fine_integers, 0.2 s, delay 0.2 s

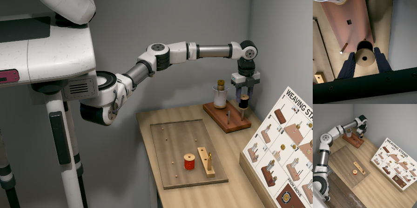R 856 218 979, 0 0 -100, 99 13 0, 41. Base. Camera 208 -1185 1857, 16 85 -51, 98 -21 -4
85625,21803,97889,-20666,-23624,-29,4121,0,0,0

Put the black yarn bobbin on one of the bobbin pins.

85634,21799,97073,-20666,-23631,-30,3812,-1,0,0
